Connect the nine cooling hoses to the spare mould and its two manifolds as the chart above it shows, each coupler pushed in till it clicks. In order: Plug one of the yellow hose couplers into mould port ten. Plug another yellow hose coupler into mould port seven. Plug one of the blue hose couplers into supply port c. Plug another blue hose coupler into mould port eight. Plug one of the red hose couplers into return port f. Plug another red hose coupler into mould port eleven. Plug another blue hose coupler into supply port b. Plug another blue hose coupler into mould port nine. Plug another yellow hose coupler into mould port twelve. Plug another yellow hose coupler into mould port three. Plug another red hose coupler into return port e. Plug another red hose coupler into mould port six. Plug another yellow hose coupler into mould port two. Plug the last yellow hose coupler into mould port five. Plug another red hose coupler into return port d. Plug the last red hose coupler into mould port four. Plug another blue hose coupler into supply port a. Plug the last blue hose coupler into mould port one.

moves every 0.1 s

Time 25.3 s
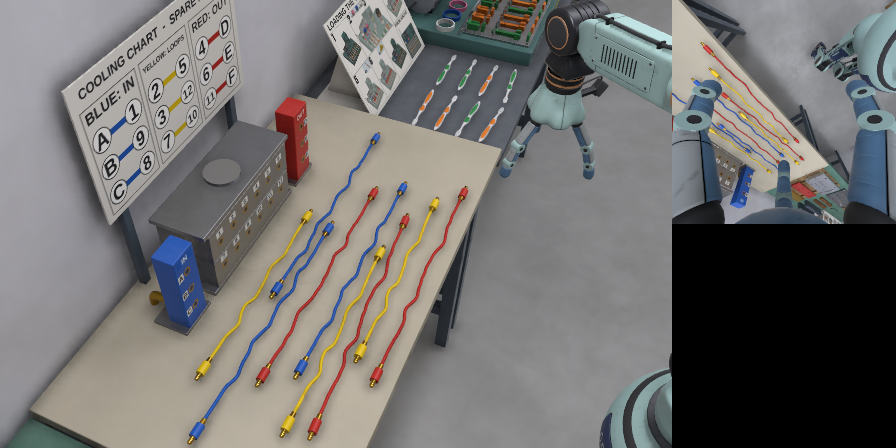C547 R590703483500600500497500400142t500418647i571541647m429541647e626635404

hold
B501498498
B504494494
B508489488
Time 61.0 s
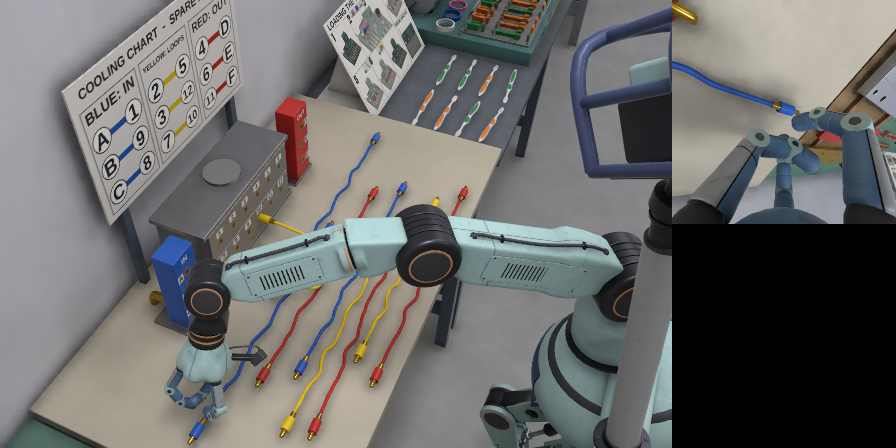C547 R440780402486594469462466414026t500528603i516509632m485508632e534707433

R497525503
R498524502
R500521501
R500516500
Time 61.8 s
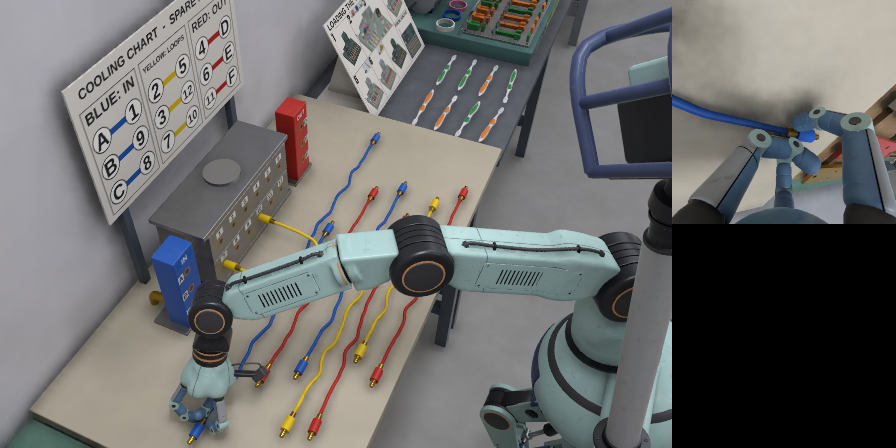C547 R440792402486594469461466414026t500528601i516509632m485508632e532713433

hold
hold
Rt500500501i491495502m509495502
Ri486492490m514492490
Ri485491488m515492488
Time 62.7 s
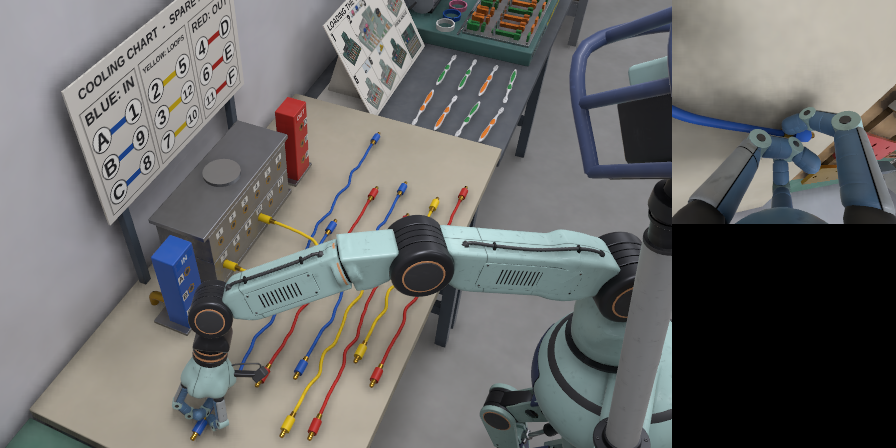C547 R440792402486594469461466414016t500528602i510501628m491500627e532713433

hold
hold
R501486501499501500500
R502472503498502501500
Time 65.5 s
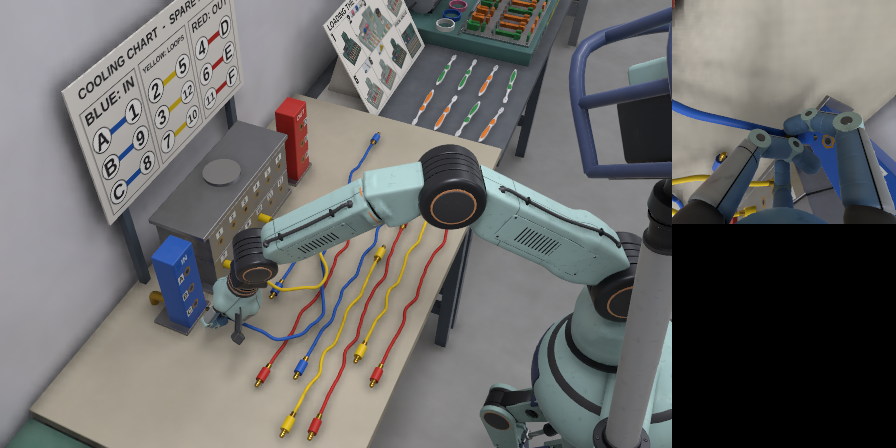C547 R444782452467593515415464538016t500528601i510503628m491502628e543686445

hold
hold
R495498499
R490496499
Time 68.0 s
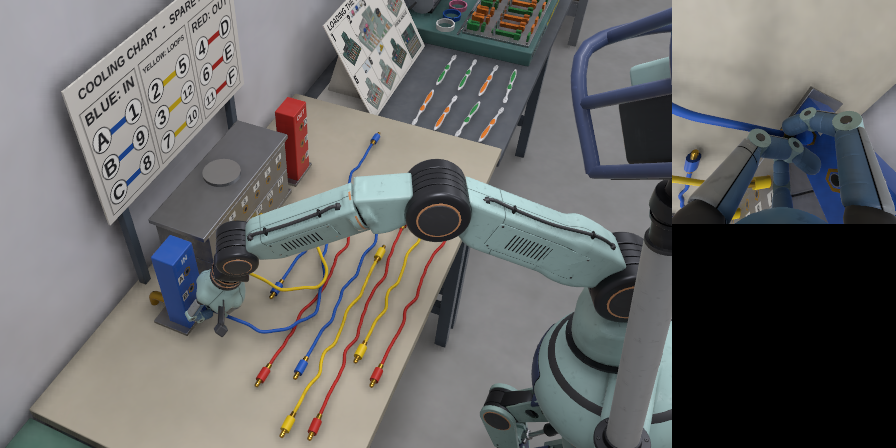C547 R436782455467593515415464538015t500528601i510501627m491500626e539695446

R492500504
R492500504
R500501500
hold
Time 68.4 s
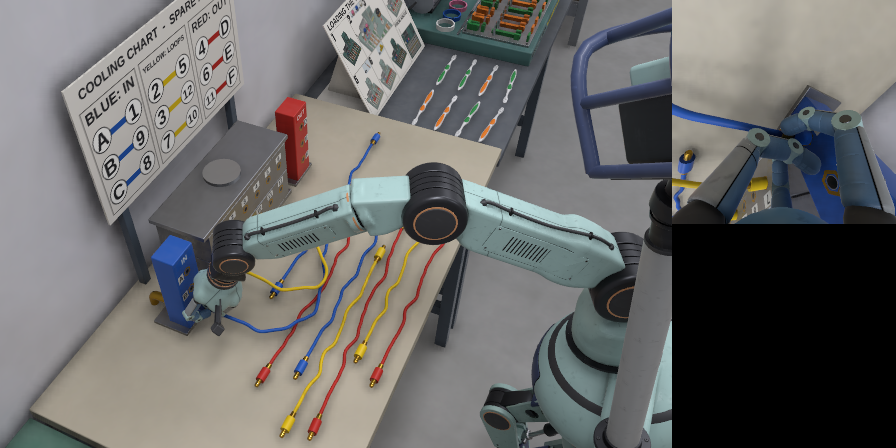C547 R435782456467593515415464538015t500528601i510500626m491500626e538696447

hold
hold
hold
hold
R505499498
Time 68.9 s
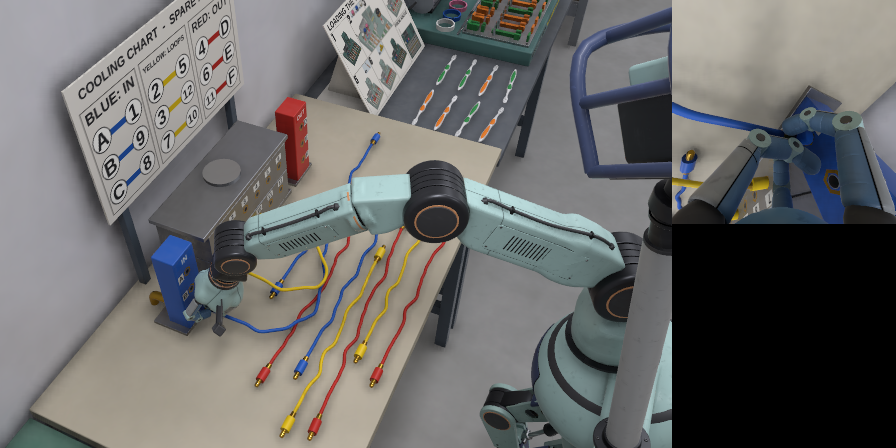C547 R435782456467593515415464538015t500528601i510502627m491501627e538696447

R509499496
R508500496
hold
hold
hold
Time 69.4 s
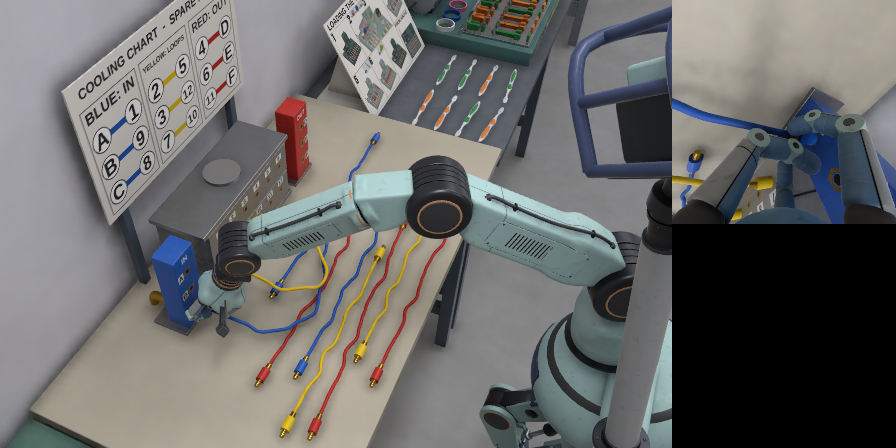C547 R437782455467593515415464538018t500528601i510507630m491506629e540693446

Rt500500501i510506500m489506502
Rt500500499i517509509m483509509
Ri518508509m482508509
Ri507502506m492502506
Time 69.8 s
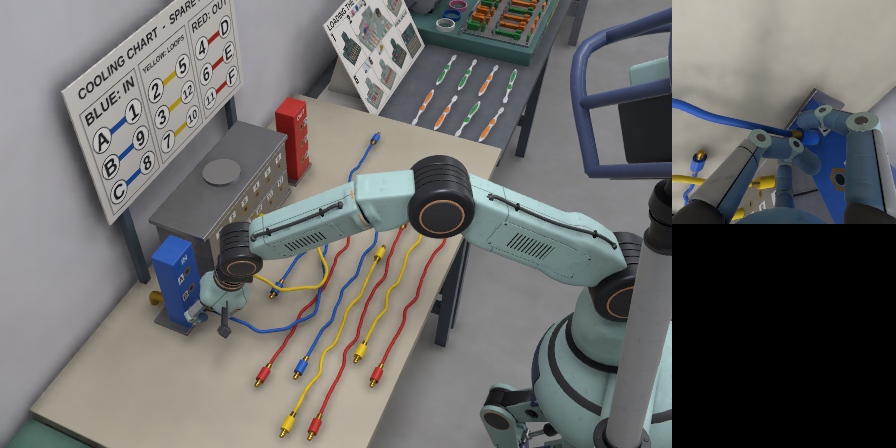C547 R438782455467593515415464538038t500528601i523514636m478514636e540692446

Ri495496504m504497504
Rt500500501i491495503m509495503
Rt500500502i491495503m509496503
Ri496498504m504498504
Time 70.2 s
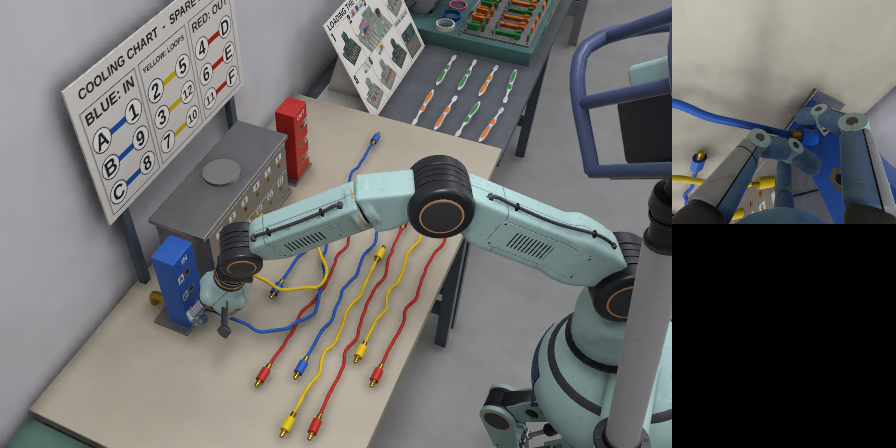C547 R438782455467593515415464538031t500528601i519510641m482510641e540692446

Ri499500504m500500504
Ri502502504m497501504
Ri502502503m497501503
Ri502501502
R502498501t500490512i511506498m489507498
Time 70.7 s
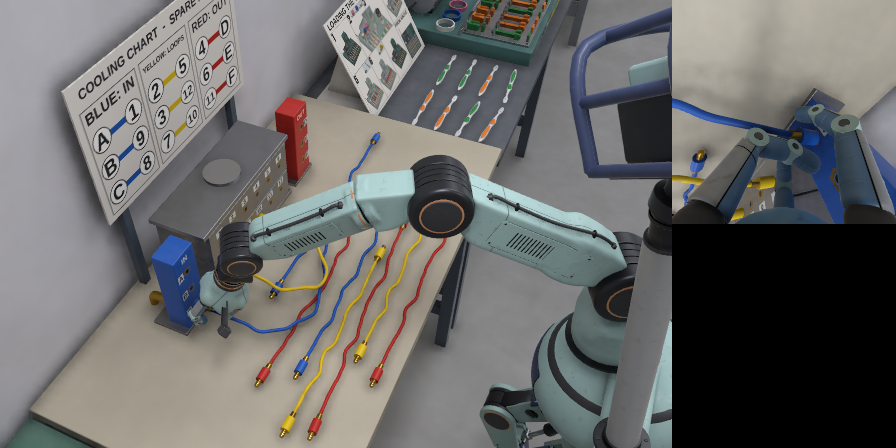C547 R438782455467593515415464538033t500528602i519512646m480511646e540692446

R513485507500501500500t500463527i508504486m492505486
R526472516500504500500t500455528m494504487
R536472529500513500500i501500490m500500490
R541482540500522499500t500478506i495497497m506497497
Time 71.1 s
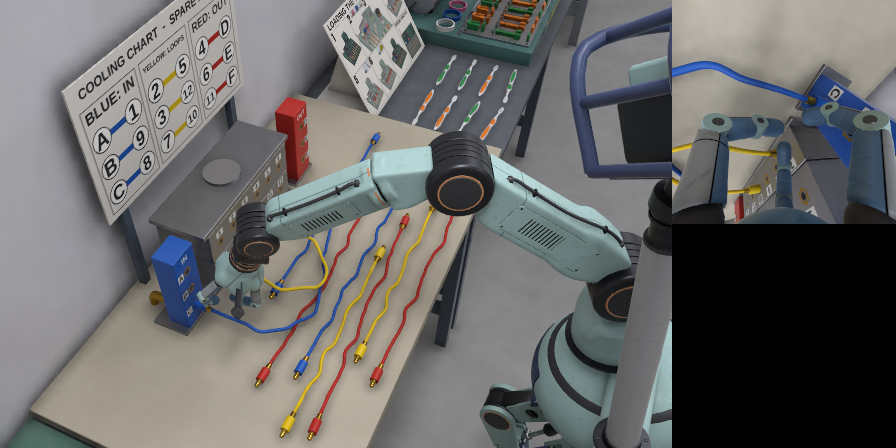C547 R448773462468593518419463546033t500487631i526515633m474515633e548680449

R541491546500527499500t500488501i489494499m511494499
R540497547500529499500t500493500
R539500548500530499500t500501500i496498500m504497500
R537502548500531498500t500505499i499499499m501499499
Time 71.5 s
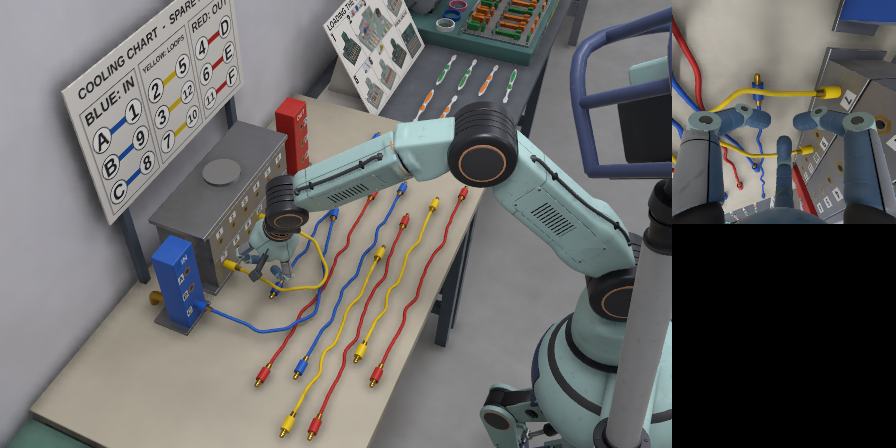C547 R465771483478593528444464575025t500476633i517510632m484510632e556672455

R536501549500531499500t500512495i491495493m509495493
R535502548500531499500t500501499i498499499m502499499
R535502549500531499500t500506496i489494493m511493493
R535504549500530499500t500497502i503502503m497502503
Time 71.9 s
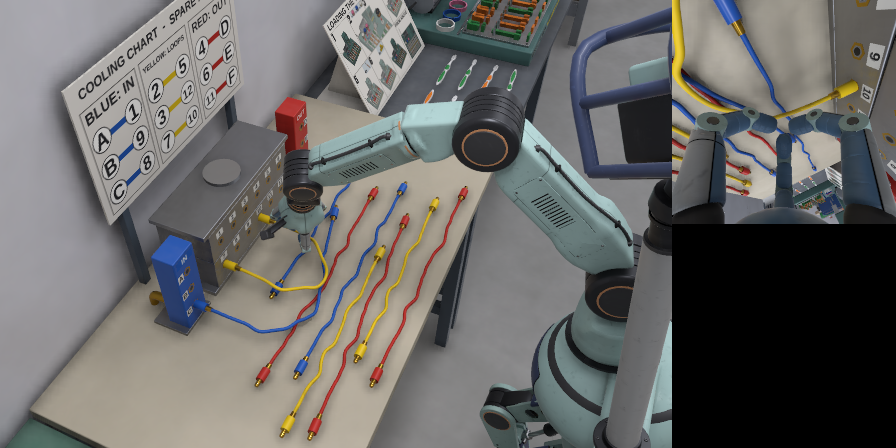C547 R481771504494594534484465592013t500483630i512507629m489507629e558671462

R533506547500526500500t500505499i495497498m505497498
R530507543500522500500t500497503i506503505m493504505
R526510535500516499500t500498502
R519511526500510499500
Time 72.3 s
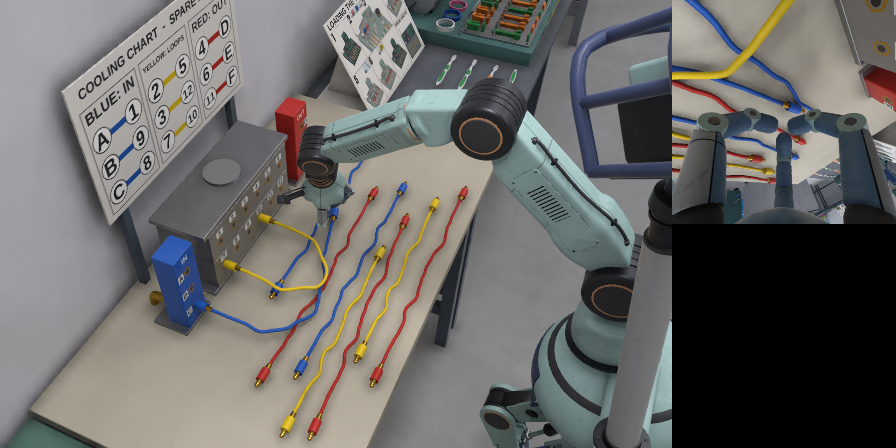C547 R493774522505594534513466593012t500484631i511507630m488507630e560673471

R510507514t500499501
R503502505501501500500
hold
hold
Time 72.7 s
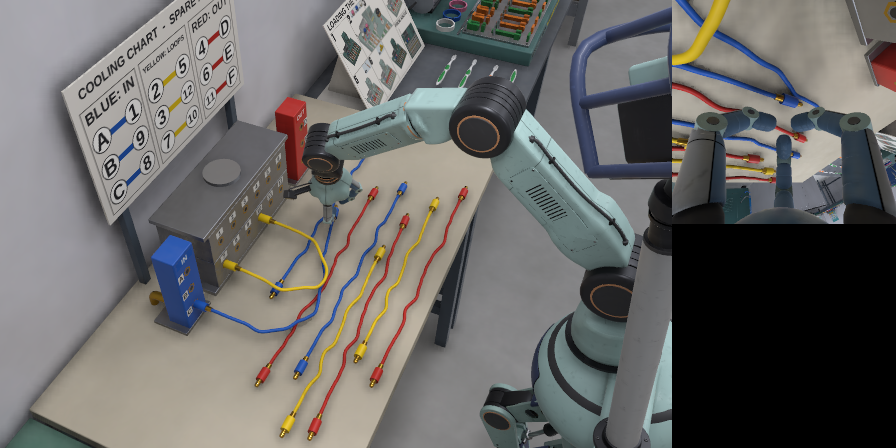C547 R497776527507594534519466592019t500482632i515508632m484509632e560674472

hold
hold
Rt500511507
Rt500516501
Rt500522490
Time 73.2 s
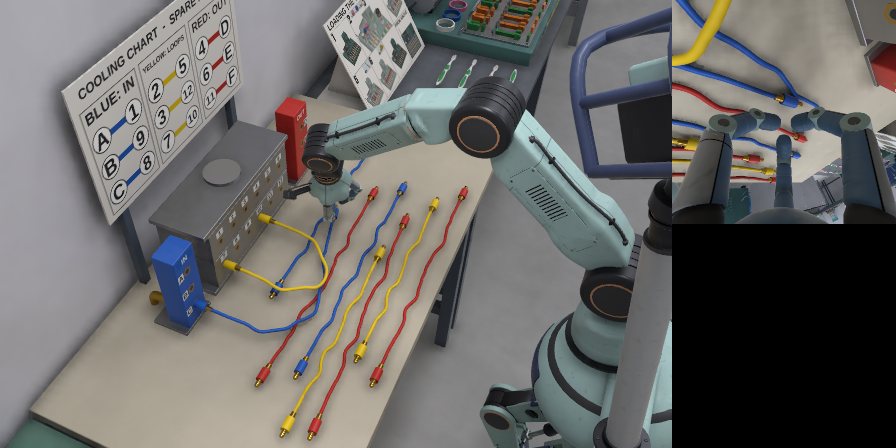C547 R497776527507594534519465592013t500491637i515508632m484509632e560674472

Rt500525482
Rt500522481
Rt500519480
Rt500515482
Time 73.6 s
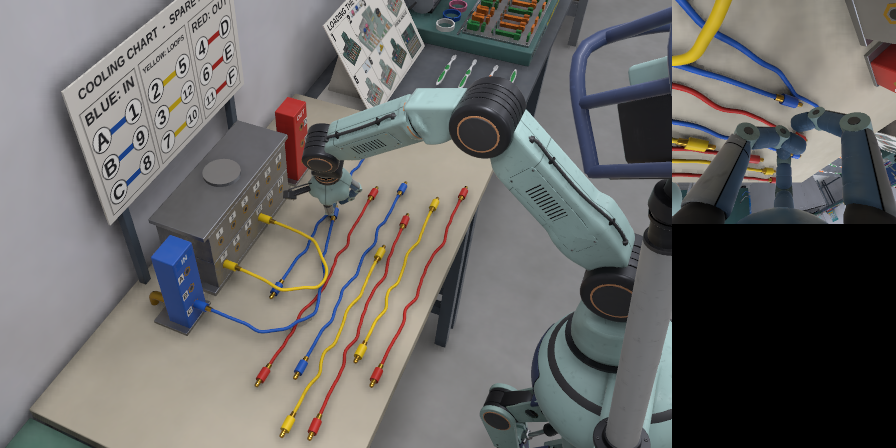C547 R497776527507594534519466592020t500519615i515508632m484509632e560674472

hold
hold
R498521500501499508500
R497539501501497515500
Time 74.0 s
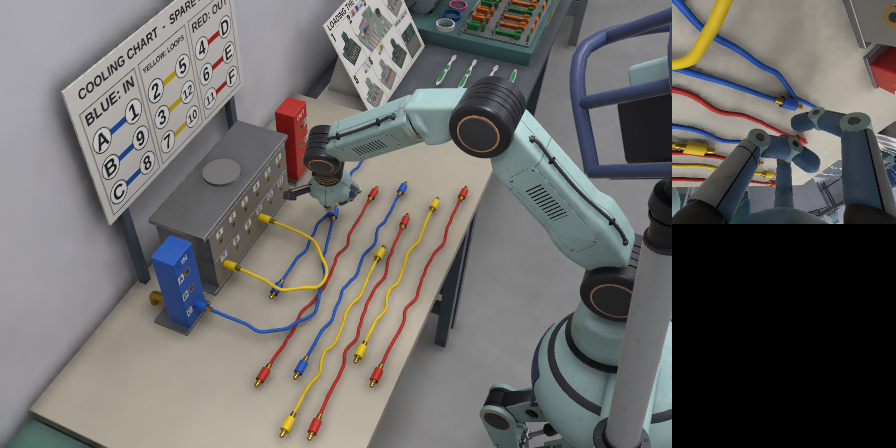C547 R496780527503594534520466592026t500528603i515508632m484509632e560674473

R499535500501498511500
R500521499
R500513499500499501500
R500508499
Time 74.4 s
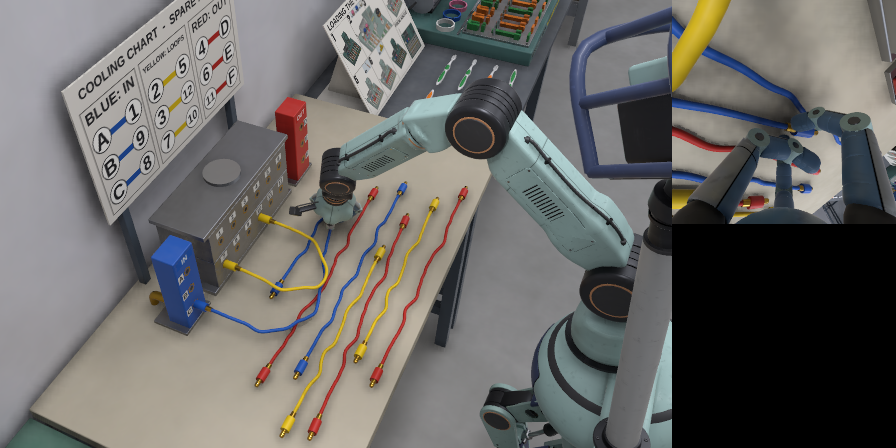C547 R495791527493593535521467592026t500528603i515508632m484509633e559676474

R501503500
Rt500500499
Rt500500498
hold
Ri491495502m509495502
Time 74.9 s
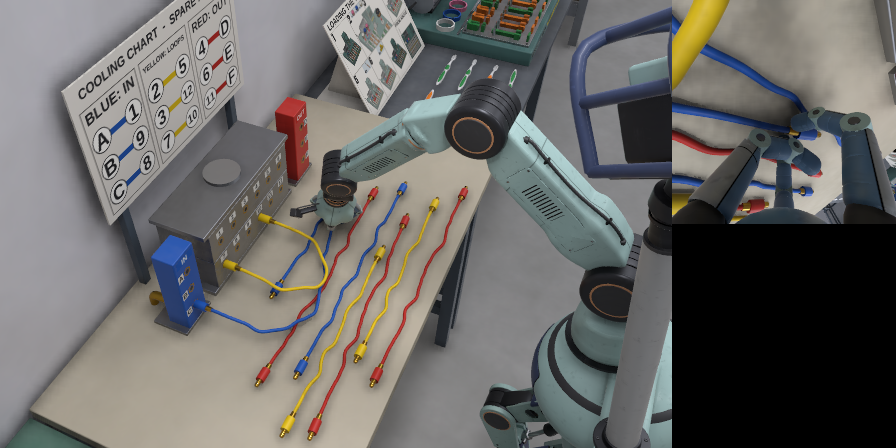C547 R496792527493593535521467592026t500528601i515508632m484509633e559676474

Rt500500501i489494499m511494499
Ri485492488m515492488
Ri485492487m515492487
R500501500t500500501m515494489
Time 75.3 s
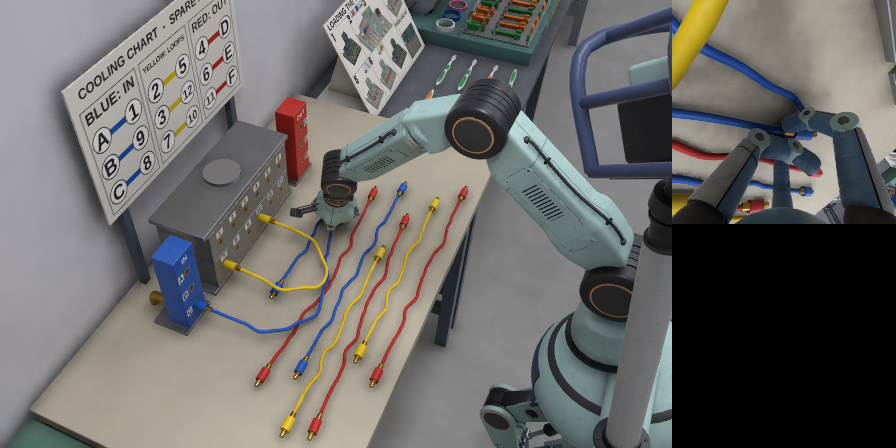C547 R496792527493593535521467592016t500528602i510501631m490501630e559676474

Ri486498493m514498493
hold
Rt500500499i486500492
hold
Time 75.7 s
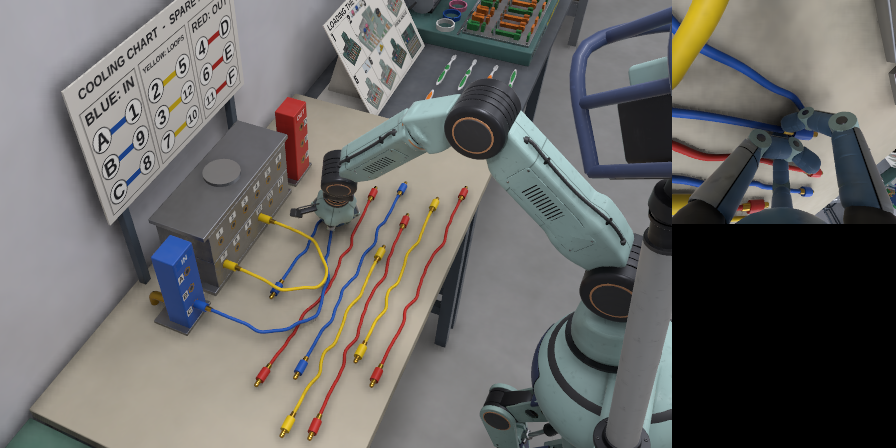C547 R496792527493593535521467592016t500528602i510500632m490501632e559676474

hold
R500488496501500497500
R500474492502499493500
R499461486504497491500
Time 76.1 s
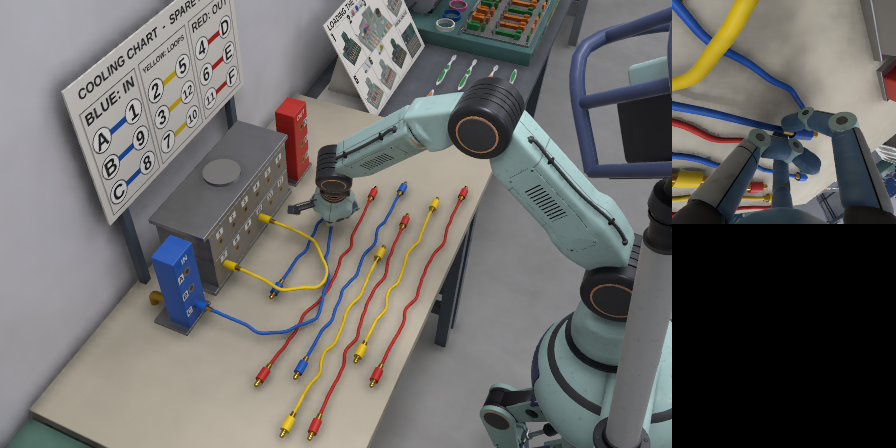C547 R496784524498593537517464592016t500528601i510500632m490501632e559674472

R498455480505494491500
R497450474506491493500
R496449470507487495500
R493450467508483498500
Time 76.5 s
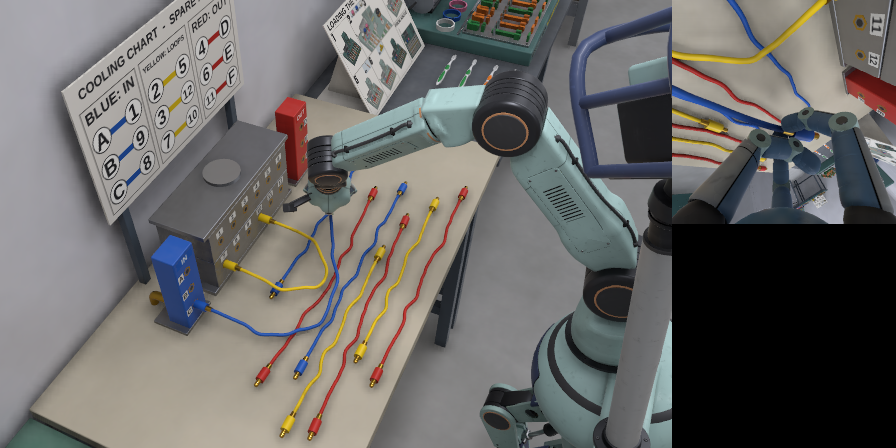C547 R494762513499589546498454589016t500528602i510500632m490501632e566665463

R491455465507480499500
R489466465505477500500
R487475466503474500500
R486488470501474500500
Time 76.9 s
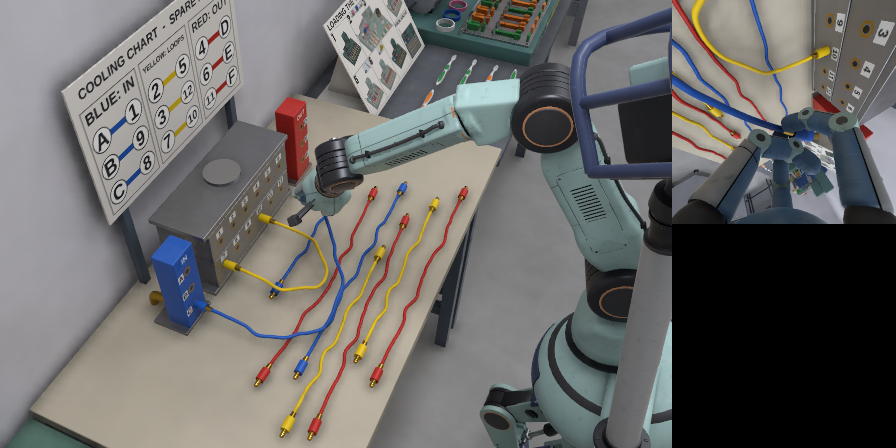C547 R489748498481585549468448579016t500528601i510500632m490501632e576656455

R484496471499472500500
R484505475497473499500
R482510479496473498500
R477519485496473497500
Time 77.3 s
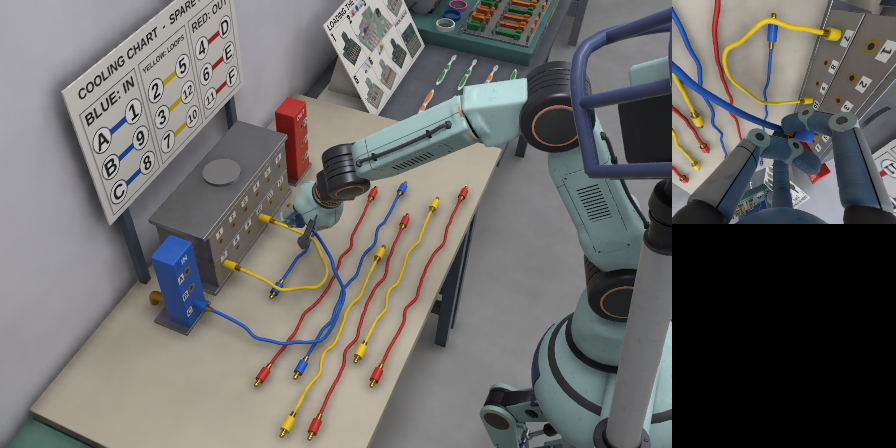C547 R483750488467587537441451564016t500528601i510500632m490501632e579654453

R472527491495474496500
R469536500495479495500
R467543508496483494500
R470544511497488495500
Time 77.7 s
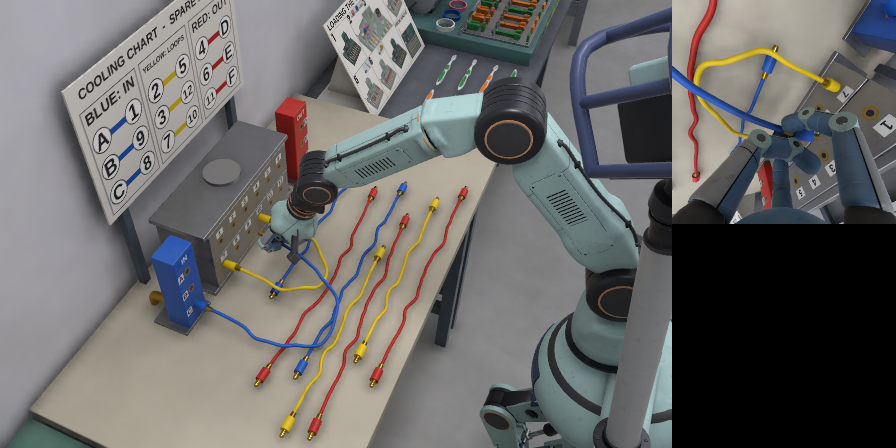C547 R468768487466592519418461541016t500528601i510500632m490501632e565664458

R476542510497493497500
R483535507498497498500
R487528505499498499500
R493514503
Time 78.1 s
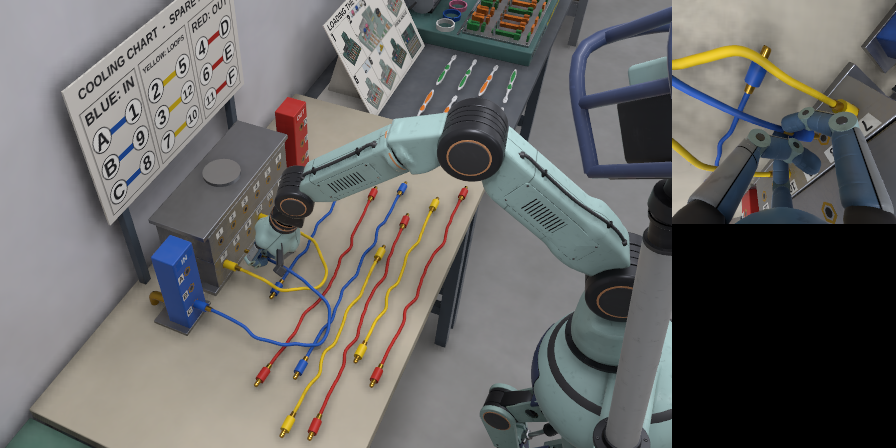C547 R461781489468593515415464538016t500528601i510500632m490501632e553677462

hold
hold
R500500500
R499501501500501500500
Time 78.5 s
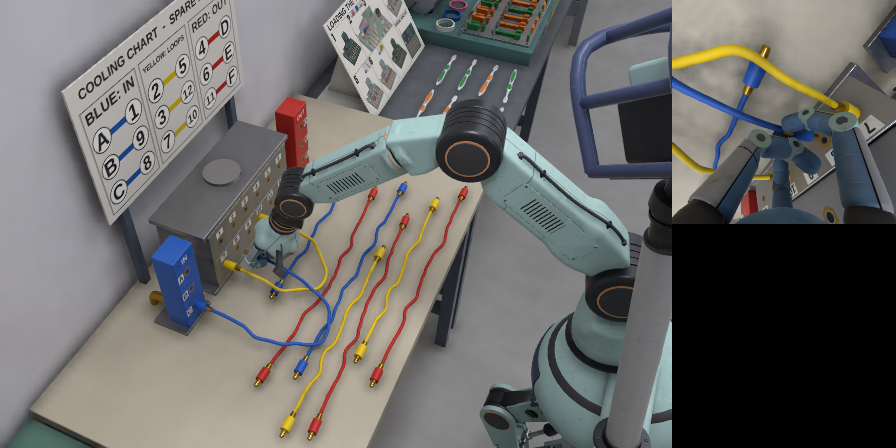C547 R460782489467593515415464538016t500528602i510500632m490501632e553677462

R496500503500504500500
R493499504500508500500
R491499503500509500500
R491500501500508500500
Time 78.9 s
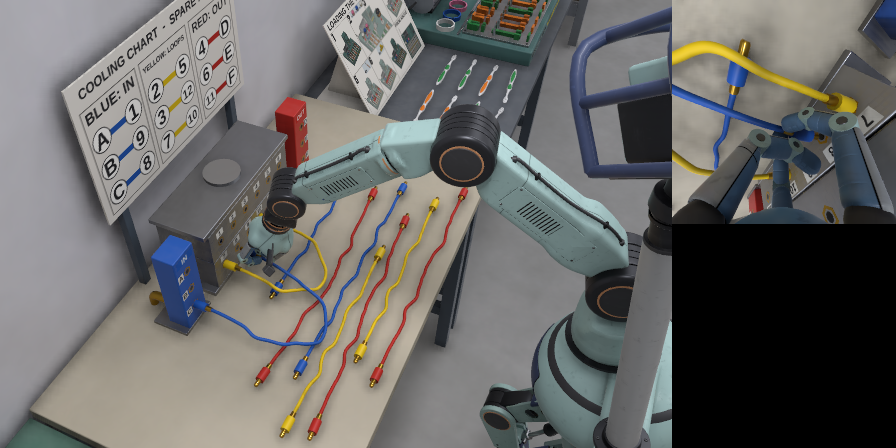C547 R457782491469593518419464547016t500528601i510500632m490501632e551680462

R495500501500505500500
R498500500500502500500
R500500500
hold
hold
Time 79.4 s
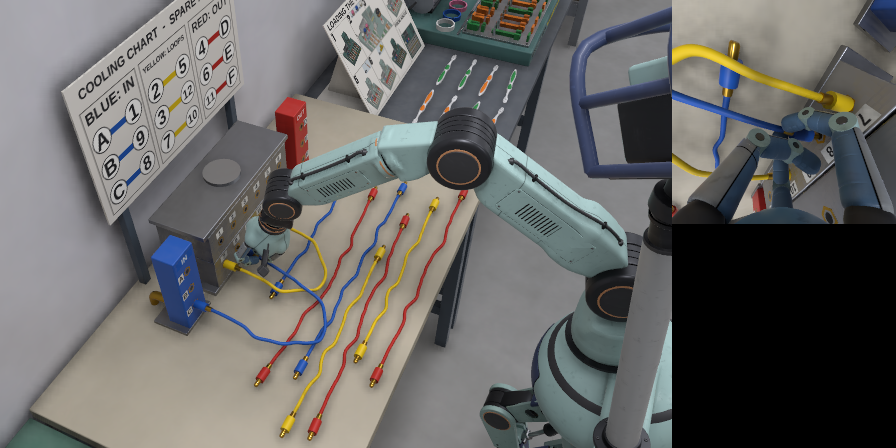C547 R456782491470593519421464550016t500528602i510500632m490501632e549681462

R499499499
R499499498
R498501501
R498502504
